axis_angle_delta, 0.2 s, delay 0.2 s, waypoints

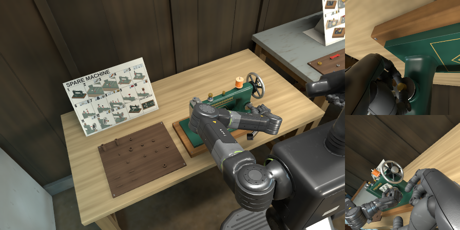R 307 -384 195, -6 100 0, 100 6 0, 32, tips 15 15 109, 16 79 109, 7 43 74, -10 41 66, -22 40 59. L 483 -104 119, 100 5 0, -3 57 82, 3, tips 17 -34 106, 18 -58 107, 6 -45 63, -10 -43 56, -22 -42 50. Base. Camera -195 483 1036, 64 -19 -75, -37 -93 -8

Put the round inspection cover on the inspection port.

right position: 0.0 0.0 0.0; gripper: 3.2; thumb: 0.0 0.0 0.0; index: 0.0 0.0 0.0; middle: 0.0 0.0 0.0; ring: 0.0 0.0 0.0; little: 0.0 0.0 -0.1
left position: 0.4 0.0 0.0; rotation: 0.07 0.44 0.89 0.6; gripper: 0.0; thumb: 0.1 -0.6 -0.3; index: 0.1 0.8 -0.4; middle: 0.0 0.1 0.0; ring: 0.0 0.0 0.0; little: 0.1 0.1 0.1
base: 0.0 0.0 0.0
